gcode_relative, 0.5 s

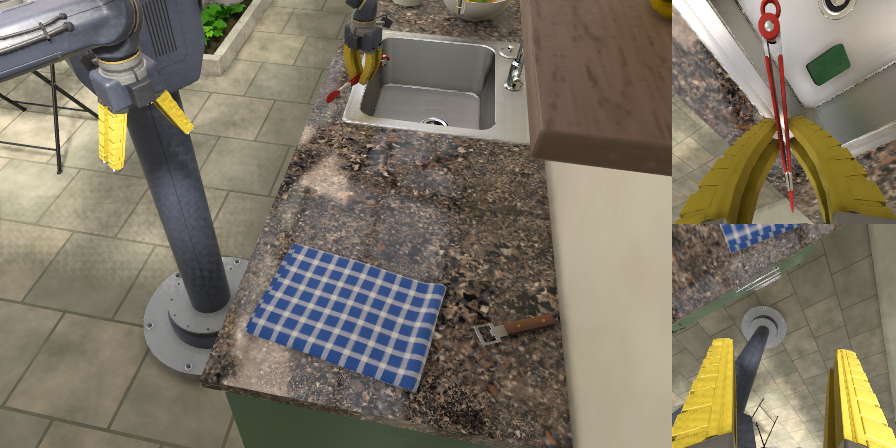R 429 -124 275, 0 0 -100, 18 -98 0, 110. L 179 542 47, 0 0 -100, 97 26 0, 10. Camera 1191 -277 837, -55 40 -73, 59 81 0

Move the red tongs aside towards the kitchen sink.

T2 G91 G1 X-89.4 Y38.2 Z-4.2 A0.0 B-0.1 C15.2 S5.9
